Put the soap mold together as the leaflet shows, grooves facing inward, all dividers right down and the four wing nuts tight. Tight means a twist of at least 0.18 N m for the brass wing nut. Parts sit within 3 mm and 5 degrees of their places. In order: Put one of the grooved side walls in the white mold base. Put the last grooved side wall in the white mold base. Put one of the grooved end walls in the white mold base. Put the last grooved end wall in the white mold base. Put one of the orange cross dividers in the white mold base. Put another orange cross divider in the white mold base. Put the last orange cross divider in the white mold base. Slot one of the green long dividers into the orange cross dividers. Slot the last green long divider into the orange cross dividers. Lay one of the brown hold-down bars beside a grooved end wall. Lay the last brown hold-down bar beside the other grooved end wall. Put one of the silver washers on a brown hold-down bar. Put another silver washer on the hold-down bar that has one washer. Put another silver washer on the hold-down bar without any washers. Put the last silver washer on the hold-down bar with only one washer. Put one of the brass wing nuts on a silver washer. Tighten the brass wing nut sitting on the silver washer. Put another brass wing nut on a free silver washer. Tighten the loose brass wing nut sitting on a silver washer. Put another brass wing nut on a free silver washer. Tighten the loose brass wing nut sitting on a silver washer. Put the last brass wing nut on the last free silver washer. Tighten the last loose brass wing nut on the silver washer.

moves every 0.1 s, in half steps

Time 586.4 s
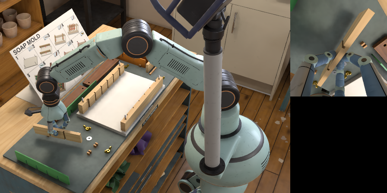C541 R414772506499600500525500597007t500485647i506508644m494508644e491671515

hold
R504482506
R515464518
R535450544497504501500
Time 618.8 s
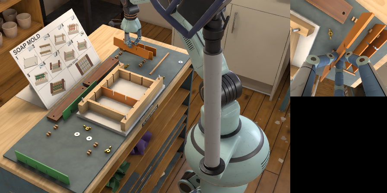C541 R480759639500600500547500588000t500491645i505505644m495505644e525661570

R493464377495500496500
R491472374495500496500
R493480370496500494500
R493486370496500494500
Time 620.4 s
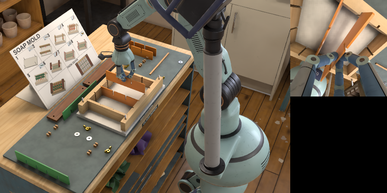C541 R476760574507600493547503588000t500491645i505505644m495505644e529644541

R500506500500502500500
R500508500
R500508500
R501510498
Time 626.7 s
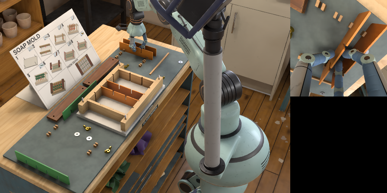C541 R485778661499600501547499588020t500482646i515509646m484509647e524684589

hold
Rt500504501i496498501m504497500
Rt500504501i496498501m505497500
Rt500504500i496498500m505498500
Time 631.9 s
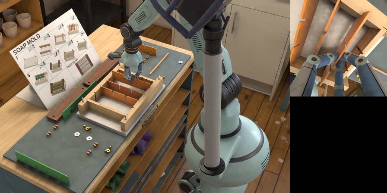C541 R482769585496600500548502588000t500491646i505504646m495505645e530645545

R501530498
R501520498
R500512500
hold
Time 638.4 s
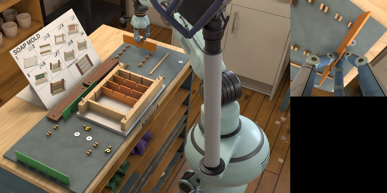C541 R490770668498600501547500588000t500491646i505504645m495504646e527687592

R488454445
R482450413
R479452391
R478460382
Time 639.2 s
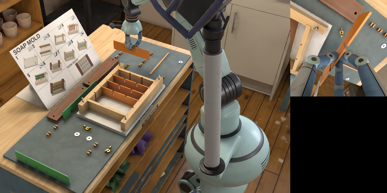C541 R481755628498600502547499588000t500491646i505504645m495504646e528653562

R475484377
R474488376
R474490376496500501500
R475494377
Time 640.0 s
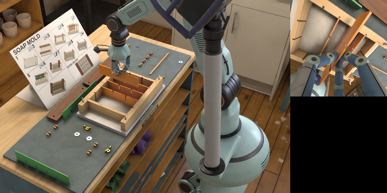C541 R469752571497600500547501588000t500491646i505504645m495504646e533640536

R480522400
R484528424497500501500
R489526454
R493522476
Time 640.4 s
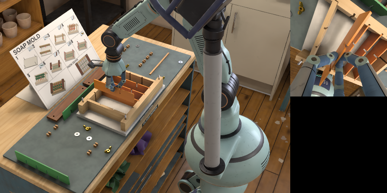C541 R466757554496600500547502588000t500491646i505504645m495504646e531640532

R497516490
R499512497
hold
hold
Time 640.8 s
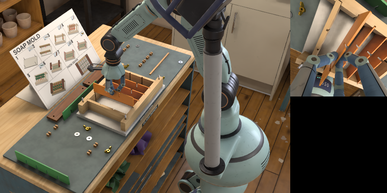C541 R465760552496600499547502588000t500491646i505504645m495504646e530641532

hold
R500506500
R500512500
R500514500
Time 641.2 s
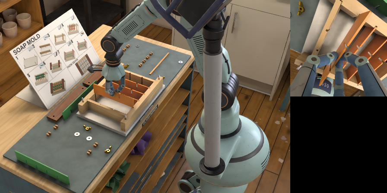C541 R465762552496600499547503588000t500491646i505504645m495504646e529642532

R500512500
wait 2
R500500500
hold
R500502500
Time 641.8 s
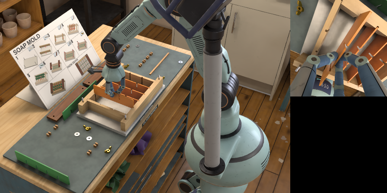C541 R465763552496600499547503588000t500491646i505504645m495504646e528642533

R500512500
R500522500
R500528500
R500532500
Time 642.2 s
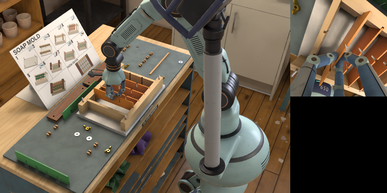C541 R465768552496600499547503588000t500491646i505504645m495504646e526643534

R500534500
R500530500
R500522500
R503512499
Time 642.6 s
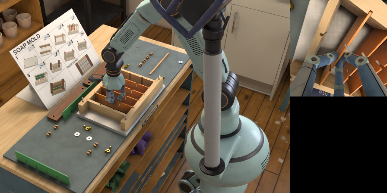C541 R465773553496600499547503588000t500491646i505504645m495504646e522646535

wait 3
Rt500519489i478486483m521486483
Rt500507497i492495495m508495495
Rt500499500i501500500m499500500
Rt500497500i503501500m498501500
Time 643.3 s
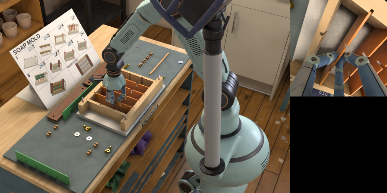C541 R466774552496600499547503588002t500489647i506505646m494505646e522646535

Rt500495500i504502500m496502500
Rt500492499i508503500m492504500
Ri508503500m492503500
Rt500497500i506502501
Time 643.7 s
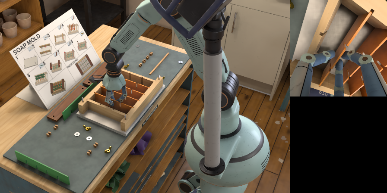C541 R466774552496600499547503588016t500481646i513508646m487508646e522646535

R500498500
R499480502
R498462499t500501500
R497450497
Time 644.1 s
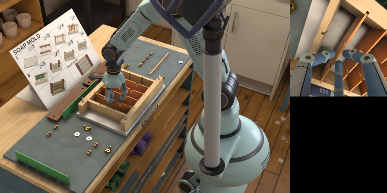C541 R465771553496600499547503588020t500481646i515509647m485509646e524644534

R493448489
R473456463
R451468434
R438482412501500498500
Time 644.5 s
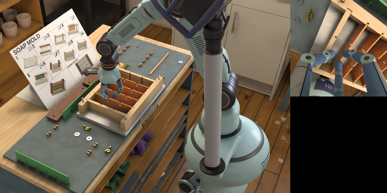C541 R460760545496600499547502588020t500482646i516509647m484509646e527642530

R431490401
R426494396
R426498396500498500500
R426502396
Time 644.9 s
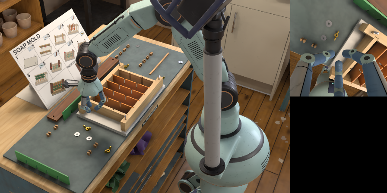C541 R446758525497600500547501588020t500482646i516509647m484509646e517647523

R425504395498500499500
R425506395
R426508396
R428512396500500500500
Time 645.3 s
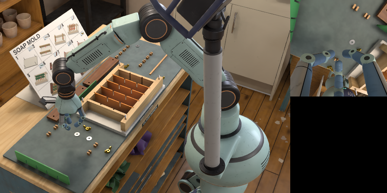C541 R427759500498600500547501588020t500482646i516509647m484509646e504657513

R428516398
R428520398
R431524401
R444528419
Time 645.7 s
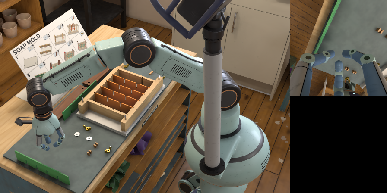C541 R412763477499600501547500588020t500482646i516509647m484509646e491674501

R459528443
R475522470
R489514488500498500500
hold
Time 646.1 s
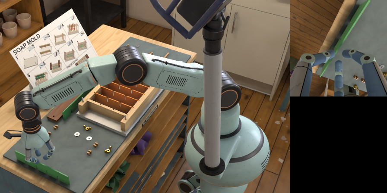C541 R406768469499600501547500589020t500482646i516509647m484509646e486685495

hold
hold
hold
R499514502
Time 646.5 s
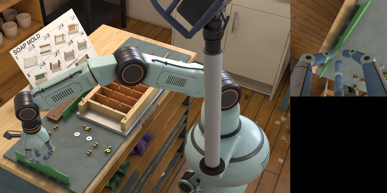C541 R406768469499600501546500589020t500482646i516509647m484509646e486685495

R499526502
R500534500
R500534500
R500528500
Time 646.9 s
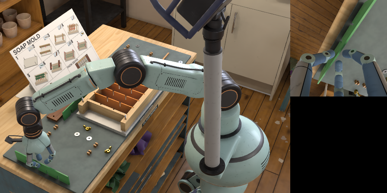C541 R406775469499600501546500589020t500482646i516509647m484509646e485687495

R500520500
R500510500
hold
hold
Rt500504500i495497500m503498500
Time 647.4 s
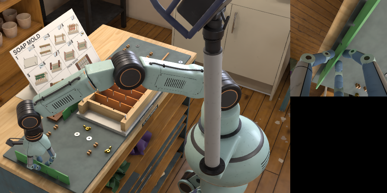C541 R406777469499600501546500589020t500482646i516509647m484509646e484689495

hold
Rt500504500m503498500
Rt500504500i495497499m504498500
Rt500504500i495497499
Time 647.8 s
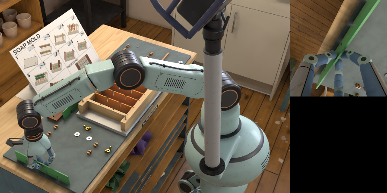C541 R405777469499600501546500589010t500487646i510506647m488507646e484688495

Rt500504500i496497500m504498500
Rt500499500i496497500m504498500
R500492500i495497499m504497500
R500484500m504497500
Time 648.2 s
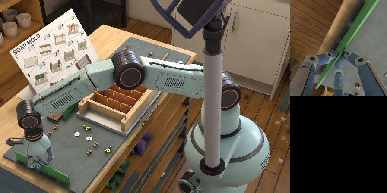C541 R405777469499600501546500589005t500486647i507504647m492505647e484688495

R500474500i499499499m504497500
R500468500t500507497i493495496m507496496
R500476500t500517491i481489486m518490486
Rt500524485i471484475m527485475
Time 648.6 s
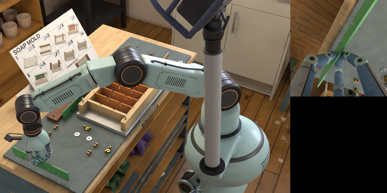C541 R406771469499600500546500589001t500488646i506503647m494503646e485686496

Rt500525484i470483473m528484474
Rt500524485
R501498503
R508490513500496500500
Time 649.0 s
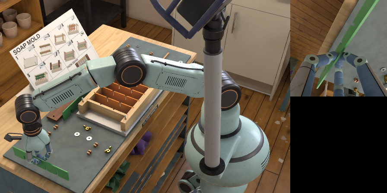C541 R406771469499600501546500589000t500489646i505503646m495503645e485686496

R517482529500488500500m527484476
R533476558500474500500
R547470584500464500500
R556466600500458500500
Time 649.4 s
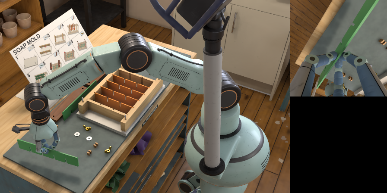C541 R411767479499600501533500594000t500489646i505503646m495503645e491673503

R561470604501456498500
R560472606501454498500
R560474606501454498500
R560476606503454499500
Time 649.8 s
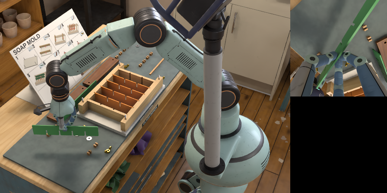C541 R424761501498600500501500600000t500489646i505503646m495503645e503658515

R561478609503454499500
R561480609501454496500
R560480608501454496500
R560482608501454498500
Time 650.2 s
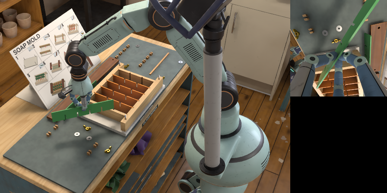C541 R439756527498600500462499593000t500489646i505503646m495503645e514649525

R561486609503454499500
R561488609503454499500
R561492609501454498500
R560498608501454498500
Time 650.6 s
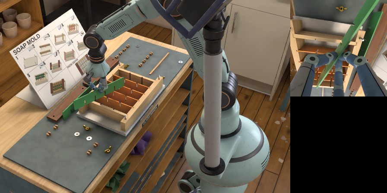C541 R453753551498600500433498574000t500489646i505503646m495503645e524644532

R558504605503454499500
R548512587503462499500
R536520566503472497500
R521522541503484499500
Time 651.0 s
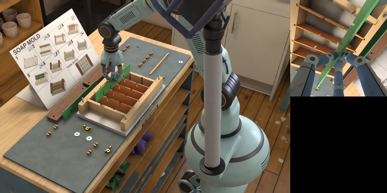C541 R464756569498600501414498552000t500489646i505503646m495503645e528643537

R510520520503492499500
R504516508501496498500
R501510503
hold
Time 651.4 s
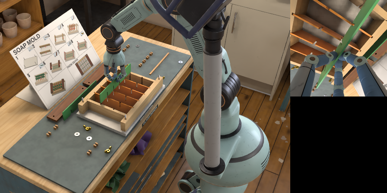C541 R466759572499600501412499548000t500489646i505503646m495503645e527644539

hold
hold
R498504499
R497506501
R499508502500498500500
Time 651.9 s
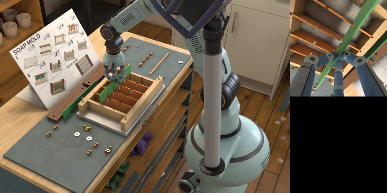C541 R465760572499600501412499548000t500489646i505503646m495503645e526645539

R500510500
R500510500
R500510500
hold
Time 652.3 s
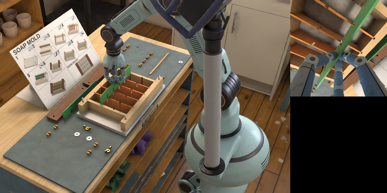C541 R465762573499600501412499547000t500489646i505503646m495503645e525645540

hold
hold
R500514500
R500528500
